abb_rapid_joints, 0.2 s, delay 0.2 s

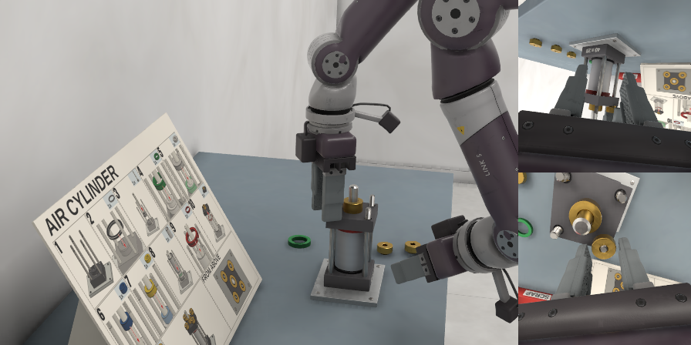R joints -25 57 20 62 0 41 -12, 513 27 139, 0 0 -100, -60 80 0, 35. L joints -3 49 63 97 -27 -80 -15, 367 73 88, 66 -48 -57, 59 81 0, 42. Torso joints 885. Base. Camera 173 1162 633, 34 -87 -35, -93 -37 1
T_ROB_R: MoveAbsJ [-25.5,57.2,20.0,61.9,0.0,40.8,-11.5], vmax, fine, tool0;
T_ROB_R: g_MoveTo 34.8;
T_ROB_L: MoveAbsJ [-3.1,48.9,62.5,96.7,-27.1,-79.6,-15.0], vmax, fine, tool0;
T_ROB_L: g_MoveTo 41.6;
Set_torso [884.7];
Set_base [0.0,0.0,0.0];

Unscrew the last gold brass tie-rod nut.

T_ROB_R: MoveAbsJ [-24.7,57.1,20.1,62.0,0.0,40.9,30.5], vmax, fine, tool0;
Set_base [0.0,0.1,0.0];
